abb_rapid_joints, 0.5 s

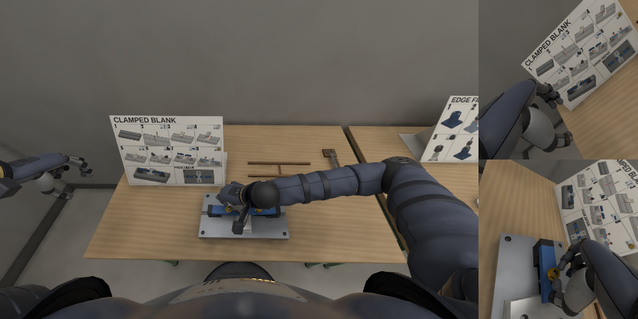R joints 61 31 -101 121 27 -54 51, 354 29 85, -1 2 -100, 55 83 1, 6, tips 17 32 107, 18 61 109, 7 44 72, -10 41 63, -22 41 57. L joints 99 116 -99 132 82 -55 8, 351 429 273, 0 0 -100, -98 18 0, 49, tips 15 -15 124, 24 -78 125, 6 -79 125, -10 -40 66, -21 -39 60. Torso joints 838. Base. Camera 124 -2 680, 59 -1 -80, -1 -100 0
T_ROB_R: MoveAbsJ [61.0,30.6,-101.4,121.4,27.0,-54.0,50.6], vmax, fine, tool0;
T_ROB_R: g_MoveTo 6.2;
T_ROB_R: Set_thumb [16.8,31.6,106.7];
T_ROB_R: Set_index [17.9,61.5,108.6];
T_ROB_R: Set_middle [6.6,44.1,71.8];
T_ROB_R: Set_ring [-10.2,41.3,63.2];
T_ROB_R: Set_little [-21.7,40.6,57.1];
T_ROB_L: MoveAbsJ [99.1,115.6,-98.6,131.7,82.5,-55.4,7.5], vmax, fine, tool0;
T_ROB_L: g_MoveTo 48.8;
T_ROB_L: Set_thumb [14.9,-14.5,124.4];
T_ROB_L: Set_index [23.5,-78.2,125.4];
T_ROB_L: Set_middle [6.4,-78.6,125.1];
T_ROB_L: Set_ring [-9.7,-40.4,66.1];
T_ROB_L: Set_little [-21.4,-38.8,59.5];
Set_torso [838.0];
Set_base [0.0,0.0,0.0];

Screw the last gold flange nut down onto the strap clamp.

T_ROB_R: MoveAbsJ [60.9,30.4,-101.4,121.5,26.7,-54.3,50.8], vmax, fine, tool0;
T_ROB_R: g_MoveTo 3.0;
T_ROB_R: Set_thumb [5.4,34.1,106.2];
T_ROB_R: Set_index [28.9,58.4,108.6];
T_ROB_R: Set_middle [6.5,44.1,71.9];
T_ROB_R: Set_ring [-10.2,41.3,63.0];
T_ROB_R: Set_little [-21.2,40.6,56.7];
T_ROB_L: MoveAbsJ [99.1,115.7,-98.5,131.7,82.5,-55.4,7.4], vmax, fine, tool0;
T_ROB_L: g_MoveTo 49.1;
T_ROB_L: Set_thumb [15.0,-14.6,124.4];
T_ROB_L: Set_index [23.4,-78.1,125.3];
T_ROB_L: Set_middle [6.4,-78.4,125.0];
T_ROB_L: Set_ring [-9.7,-40.6,65.6];
T_ROB_L: Set_little [-21.2,-38.6,59.7];
Set_base [-0.1,0.0,0.0];
